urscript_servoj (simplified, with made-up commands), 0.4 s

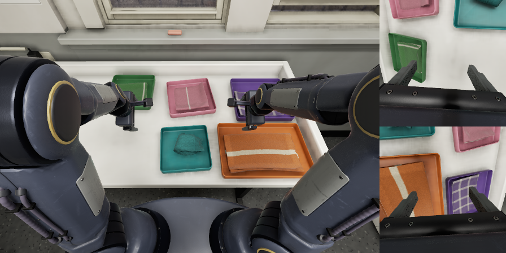R joints -49 22 -53 121 1 19 -95, 465 -210 204, 44 3 -90, 90 2 44, 102. L joints -62 30 -70 122 30 21 -118, 460 211 206, 45 0 -89, -89 -2 -45, 102. Torso joints 597. Base. Head 0 56. Camera 43 0 748, 56 0 -83, 0 -100 0
right: servoj([-0.8571, 0.3865, -0.9288, 2.1045, 0.0104, 0.3288, -1.6534])
right: rq_move(17)
left: servoj([-1.0795, 0.5301, -1.2302, 2.1255, 0.5293, 0.3588, -2.0598])
left: rq_move(19)
set_torso([0.597])
set_base([0.000, 0.000, 0.0000])
set_head([0.0012, 0.9792])

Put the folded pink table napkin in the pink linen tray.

right: servoj([-1.0509, 0.3097, -1.1444, 2.1960, -0.0848, 0.3507, -1.5905])
left: servoj([-1.2009, 0.4617, -1.4110, 2.1995, 0.4602, 0.3963, -2.1022])
left: rq_move(13)
set_torso([0.598])
set_base([0.000, 0.000, -0.0001])
set_head([-0.0003, 0.9785])
